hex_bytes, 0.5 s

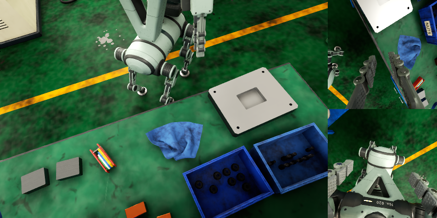R -270 457 766, 0 100 0, -89 0 45, 116. L 64 454 440, 3 96 -27, 9 -27 -96, 30. Camera 1544, -8 89 46, 100 9 0

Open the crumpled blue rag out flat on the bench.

80080080080080080000064E94394D8B5797C44BEB
